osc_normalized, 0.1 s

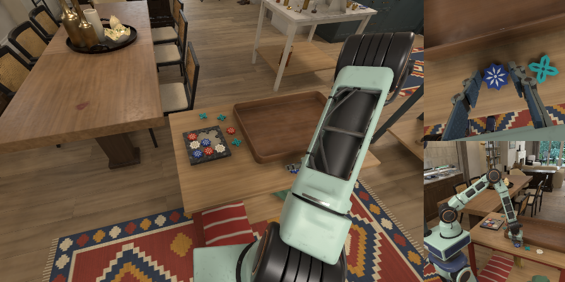R 439 -281 31, 46 11 -88, 21 -98 -1, 53. Base. Camera -3 129 762, 64 -5 -76, -8 -100 0

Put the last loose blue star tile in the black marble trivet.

[0.000, 0.000, 0.028, 0.000, 0.000, 0.000, 0.38, 0.000, 0.000, 0.000]
